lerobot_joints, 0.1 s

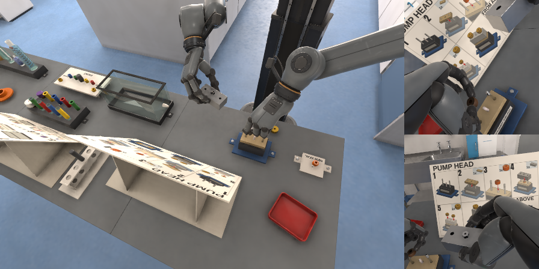R joints -14 25 -35 108 17 -29 52, 451 -60 977, 6 67 -74, 100 -9 0, 32, tips 17 21 124, 26 70 125, 6 70 125, -14 42 56. L joints 27 47 -85 98 -11 -46 90, 440 103 897, -1 0 -100, -97 23 1, 5, tips 17 -30 107, 25 -59 109, 6 -45 64, -13 -41 58. Torso joints 911. Base. Camera 783 196 1420, -39 -37 -85, -58 81 -8
{"right_j1.pos": -13.6, "right_j2.pos": 24.6, "right_j3.pos": -34.6, "right_j4.pos": 107.8, "right_j5.pos": 16.6, "right_j6.pos": -28.6, "right_j7.pos": 51.6, "right_grip.pos": 33, "right_thumb_x.pos": 16.9, "right_thumb_y.pos": 21.1, "right_thumb_z.pos": 123.5, "right_index_x.pos": 25.6, "right_index_y.pos": 69.6, "right_index_z.pos": 124.9, "right_middle_x.pos": 5.6, "right_middle_y.pos": 69.6, "right_middle_z.pos": 124.6, "right_ring_x.pos": -13.5, "right_ring_y.pos": 42.5, "right_ring_z.pos": 56.3, "left_j1.pos": 26.7, "left_j2.pos": 47.4, "left_j3.pos": -85.5, "left_j4.pos": 97.9, "left_j5.pos": -10.6, "left_j6.pos": -45.7, "left_j7.pos": 90.5, "left_grip.pos": 5, "left_thumb_x.pos": 16.9, "left_thumb_y.pos": -30.2, "left_thumb_z.pos": 107.2, "left_index_x.pos": 25.0, "left_index_y.pos": -58.7, "left_index_z.pos": 109.4, "left_middle_x.pos": 5.6, "left_middle_y.pos": -44.5, "left_middle_z.pos": 63.8, "left_ring_x.pos": -13.4, "left_ring_y.pos": -41.3, "left_ring_z.pos": 57.6, "t1.pos": 910.7, "forward.pos": 0.0, "left.pos": 0.0, "turn_left.pos": 0.0}

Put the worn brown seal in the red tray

{"right_j1.pos": -13.7, "right_j2.pos": 24.8, "right_j3.pos": -34.5, "right_j4.pos": 108.1, "right_j5.pos": 16.6, "right_j6.pos": -28.7, "right_j7.pos": 51.7, "right_grip.pos": 18, "right_thumb_x.pos": 20.3, "right_thumb_y.pos": 43.6, "right_thumb_z.pos": 118.0, "right_index_x.pos": 24.6, "right_index_y.pos": 56.4, "right_index_z.pos": 121.8, "right_middle_x.pos": 5.6, "right_middle_y.pos": 58.1, "right_middle_z.pos": 120.5, "right_ring_x.pos": -13.4, "right_ring_y.pos": 42.5, "right_ring_z.pos": 56.2, "left_j1.pos": 26.7, "left_j2.pos": 47.4, "left_j3.pos": -85.5, "left_j4.pos": 97.9, "left_j5.pos": -10.7, "left_j6.pos": -45.7, "left_j7.pos": 90.5, "left_grip.pos": 0, "left_thumb_x.pos": 17.9, "left_thumb_y.pos": -32.8, "left_thumb_z.pos": 106.2, "left_index_x.pos": 25.0, "left_index_y.pos": -55.2, "left_index_z.pos": 107.4, "left_middle_x.pos": 5.6, "left_middle_y.pos": -44.0, "left_middle_z.pos": 66.5, "left_ring_x.pos": -13.3, "left_ring_y.pos": -42.3, "left_ring_z.pos": 58.4, "t1.pos": 910.9, "forward.pos": 0.0, "left.pos": 0.2, "turn_left.pos": 0.0}
